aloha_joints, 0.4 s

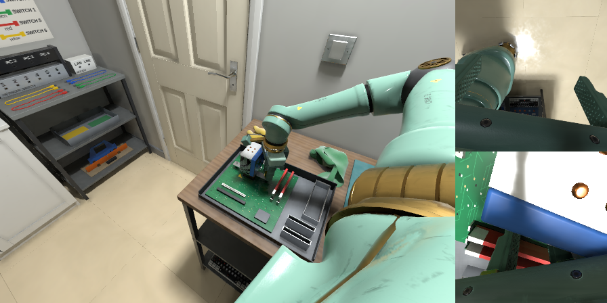R joints -37 97 14 114 -118 72 -40, 345 -453 65, 0 0 -100, 77 -64 0, 29. L joints 53 127 -63 127 127 -80 -64, 221 520 218, 1 0 -100, 100 0 1, 110. Torso joints 344. Base. Head -43 43. Camera 124 -57 566, 53 -50 -68, -68 -73 0
[0.930, 2.215, -1.100, 2.217, 2.220, -1.398, -1.108, 1.00, -0.651, 1.691, 0.253, 1.989, -2.059, 1.251, -0.705, 0.26, 0.344, 0.000, 0.000, 0.000, -0.752, 0.749]

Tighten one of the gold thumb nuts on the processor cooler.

[0.930, 2.213, -1.102, 2.218, 2.217, -1.396, -1.108, 1.00, -0.602, 1.724, 0.178, 1.985, -2.023, 1.205, -1.587, 0.26, 0.345, 0.000, 0.000, 0.000, -0.751, 0.749]
